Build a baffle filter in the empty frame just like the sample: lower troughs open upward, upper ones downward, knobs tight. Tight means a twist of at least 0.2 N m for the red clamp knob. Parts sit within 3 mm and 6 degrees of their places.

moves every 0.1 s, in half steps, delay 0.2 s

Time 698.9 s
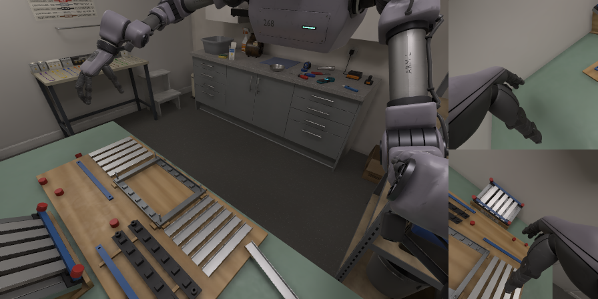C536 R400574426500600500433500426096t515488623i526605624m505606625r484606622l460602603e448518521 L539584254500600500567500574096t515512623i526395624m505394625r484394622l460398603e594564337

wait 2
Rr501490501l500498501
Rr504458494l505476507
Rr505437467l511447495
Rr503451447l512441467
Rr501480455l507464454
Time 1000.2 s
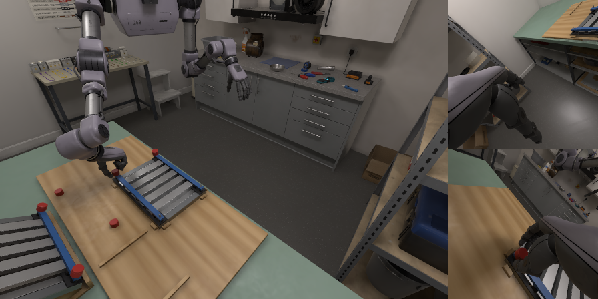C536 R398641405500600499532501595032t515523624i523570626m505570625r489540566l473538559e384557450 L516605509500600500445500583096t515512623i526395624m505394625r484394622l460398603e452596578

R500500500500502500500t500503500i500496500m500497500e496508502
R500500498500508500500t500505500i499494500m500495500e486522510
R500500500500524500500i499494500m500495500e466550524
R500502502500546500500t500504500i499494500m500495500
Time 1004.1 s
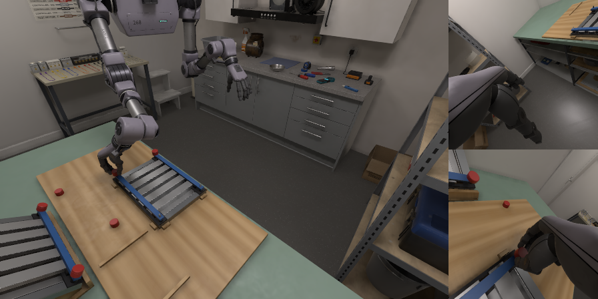C536 R398641404500600498403500526018t515529624i522562625m505563625r488543556l472540551e395575472 L516605509500600500445500583096t515512623i526395624m505394625r484394622l460398603e453596578

R504500502502494500500t500505499i500497499m500498499
R504500504502488500500t500499500i500501500m500501500
R504500504502478500500
R504500502500444500500t499499500
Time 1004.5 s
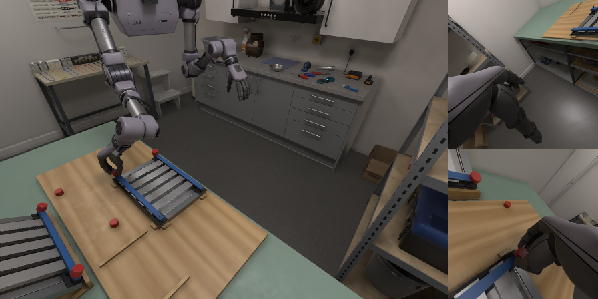C536 R398641404500600499402500521020t515529624i522564626m505564625r488543556l472540551e395576473 L516605509500600500445500583096t515512623i526395624m505394625r484394622l460398603e452596578

R502502502500406500500t499499500i500500499m500501500
R502502502500390500500t500497500i500500499m500502500
R502500502500388500500t500495500i500504500m500505500r500499502l500499502
R502498502498386500500t500497500i500505500r500498506l500499504
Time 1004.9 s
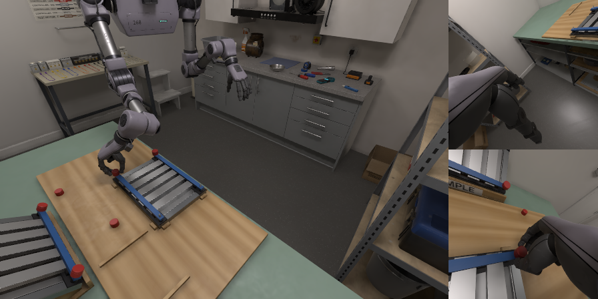C536 R399642405500600500407500464024t514527624i522566625m505566625r488543556l472540551e389586488 L516605509500600500445500583096t515512623i526395624m505394625r484394622l460398603e453596578

R498498502498388500500r500497507l500498506
R498500502498388500500i500501500r500498506l500499505
R498498500498388500500r500499504l500499504
R498498500498390500500r500500503
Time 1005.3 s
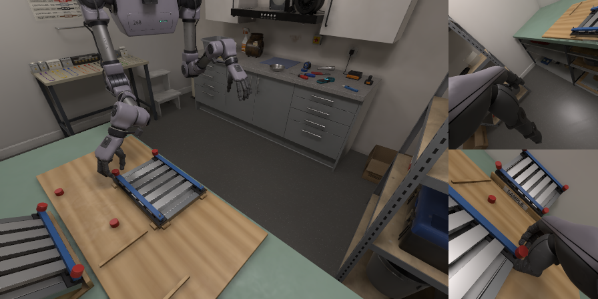C536 R399642405500600501465500406031t515524624i523571625m505570625r489540563l473538557e373594503 L516605509500600500445500583096t515512623i526395624m505394625r484394622l460398603e453596578

R498498500498386498500l500500502
R496498500500388498500
R496498498500386498500
R498498498500386498500
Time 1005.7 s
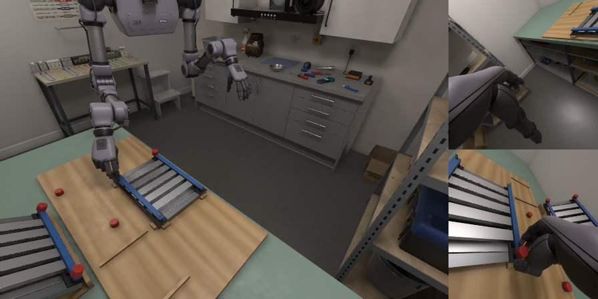C536 R399642406499600500536500407031t514524624i523570625m505570625r489540566l473538559e360594503 L516605509500600500445500583096t515512623i526395624m505394625r484394622l460398603e453596578

R498498500500388498500
R498498498502386498500
R498496496502388500500
R500496496502386500500
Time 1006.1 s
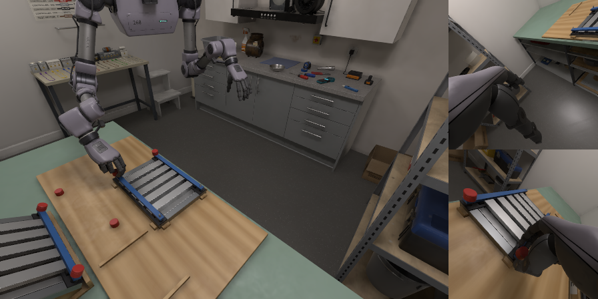C536 R398642406499600499593501464031t514524624i523570625m505570625r489540566l473538560e346588489 L516605509500600500445500583096t515512623i526395624m505394625r484394622l460398603e453596578

R500498498502388500500
R500498498502386500500
R500496498502392500500
R502496500502422500500
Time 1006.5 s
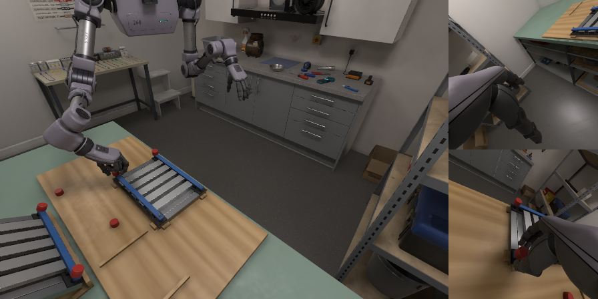C536 R398642405499600498589501546031t515524624i523570625m505570625r489540566l473538560e356580470 L516605509500600500445500583096t515512623i526395624m505394625r484394622l460398603e452596578

R502496502502450502500
R498498502502466502500
R500498500500470502500
R500500498500470502500
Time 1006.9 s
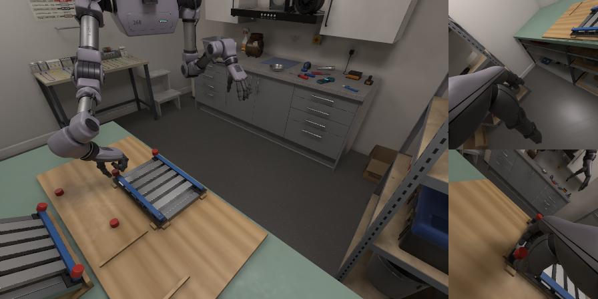C536 R398642405500600499554501584031t515524624i523570625m505570625r489540566l473538560e374568457 L516605509500600500445500583096t515512623i526395624m505394625r484394622l460398603e452596578

R502500498500470502500
R502496500500476500500e544430464
hold
R498500502500498502500
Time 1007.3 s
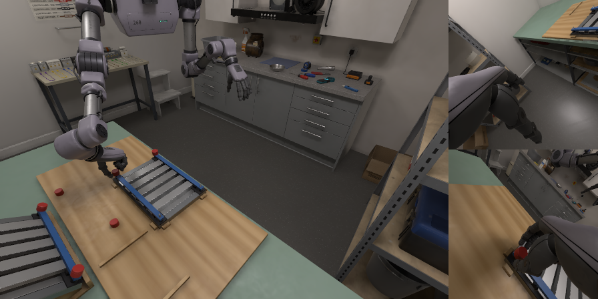C536 R398641405501600499533501594031t514524624i523570625m505570625r489540566l473538560e385555449 L516605509500600500445500583096t515512623i526395624m505394625r484394622l460398603e452596578

hold
hold
hold
R502500498500506500500t501501500i500498500m500499500e494512504
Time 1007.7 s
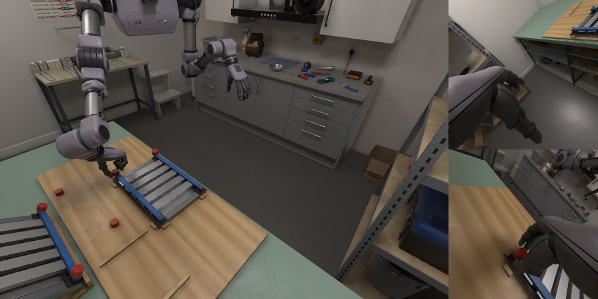C536 R398641405500600499532501595031t514524624i523570625m505570625r489540566l473538560e386553449 L516605509500600500445500583096t515512623i526395624m505394625r484394622l460398603e452596578

R504500498500514500500t500505500i499495500m500495500e482534512
R502502498500526500500t500505500i499495500
R500502500500538500500t500504500i499494500m500495500
R498500502500542498500t500504500i499494500m500495500
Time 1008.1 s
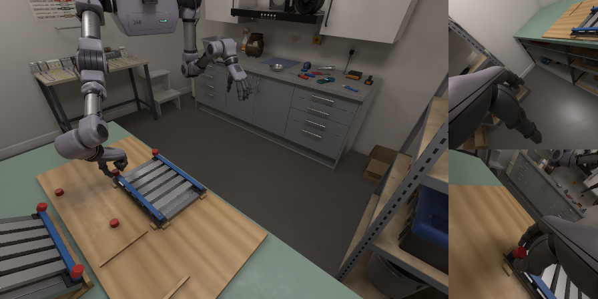C536 R399641404499600499542501591024t515527624i522566626m505566625r489540566l473538560e382560452 L516605509500600500445500583096t515512623i526395624m505394625r484394622l460398603e452596578

R498500500500544498500t501499500i500499500m500495500
R498502500500548498500m500495500
R498502498500570500500t502507499i500494499m500498499
R496502500500596500500t502520495i499488497m500494497r500500498l500500498
